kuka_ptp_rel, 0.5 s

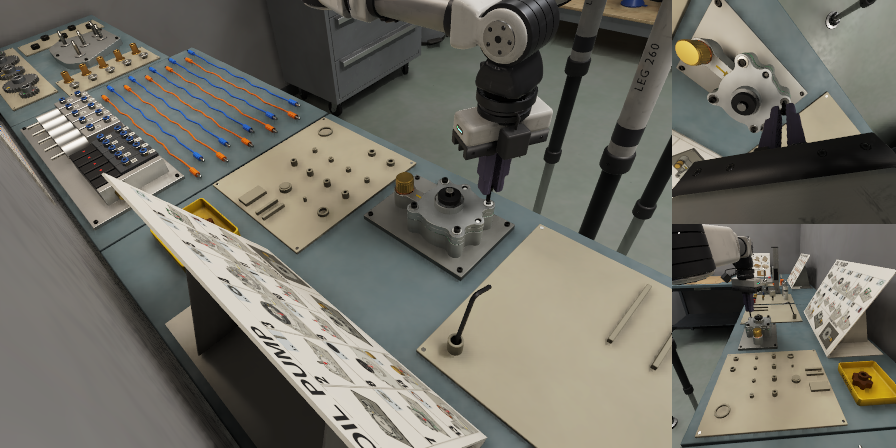R joints 33 95 -85 134 -83 90 -151, 527 192 93, 0 0 -100, -95 32 0, 8. Torso joints 580. Base. Camera 923 521 527, -28 -65 -71, -85 51 -13

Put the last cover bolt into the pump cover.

PTP_REL {A1 0.02, A2 -0.25, A3 -0.61, A4 0.23, A5 -0.60, A6 -0.29, A7 0.15}
GRIP(5.8)
